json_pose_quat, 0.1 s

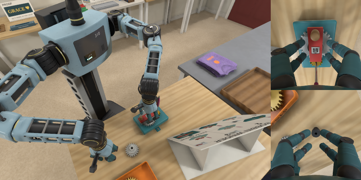R 448 -330 890, 0 0 -100, -89 -46 0, 19, tips 19 -19 130, 19 17 130, -19 16 131, -19 -18 130. L 494 -64 888, 0 0 -100, -90 43 0, 46, tips 19 31 131, 19 -31 131, -19 -31 131, -19 31 131. Base. Camera 677 -405 1531, -39 53 -75, 82 57 -3
{"right": {"position": [0.448, -0.330, 0.890], "rotation": [0.001, -0.853, 0.522, -0.001], "gripper": 0.019, "thumb": [0.019, -0.019, 0.130], "index": [0.019, 0.017, 0.130], "middle": [-0.019, 0.016, 0.131], "ring": [-0.019, -0.018, 0.130]}, "left": {"position": [0.494, -0.064, 0.888], "rotation": [0.000, -0.536, 0.844, -0.001], "gripper": 0.046, "thumb": [0.019, 0.031, 0.131], "index": [0.019, -0.031, 0.131], "middle": [-0.019, -0.031, 0.131], "ring": [-0.019, 0.031, 0.131]}, "base": [0.000, 0.000, 0.000]}

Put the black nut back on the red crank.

{"right": {"rotation": [0.001, -0.854, 0.520, 0.000], "gripper": 0.006, "thumb": [0.019, -0.012, 0.128], "index": [0.019, 0.009, 0.127], "middle": [-0.019, 0.007, 0.127], "ring": [-0.019, -0.009, 0.127]}, "left": {"thumb": [0.019, 0.032, 0.131], "index": [0.019, -0.032, 0.131]}}
